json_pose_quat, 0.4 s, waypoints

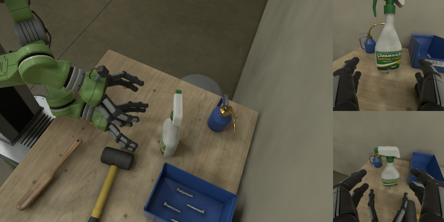R 691 -32 251, 83 30 -47, 34 -94 0, 98, tips 19 -57 146, 18 57 147, -18 57 146, -18 -57 147. L 703 -22 94, 95 22 -21, 23 -97 0, 126, tips 19 74 147, 18 -74 146, -18 -74 146, -18 74 147. Camera 858 -355 848, -11 49 -86, 91 40 11
{"right": {"position": [0.691, -0.032, 0.251], "rotation": [0.091, -0.844, -0.149, -0.507], "gripper": 0.098, "thumb": [0.019, -0.057, 0.146], "index": [0.018, 0.057, 0.147], "middle": [-0.018, 0.057, 0.146], "ring": [-0.018, -0.057, 0.147]}, "left": {"position": [0.703, -0.022, 0.094], "rotation": [0.072, -0.772, -0.088, -0.625], "gripper": 0.126, "thumb": [0.019, 0.074, 0.147], "index": [0.018, -0.074, 0.146], "middle": [-0.018, -0.074, 0.146], "ring": [-0.018, 0.074, 0.147]}}

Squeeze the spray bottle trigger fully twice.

{"done": true}
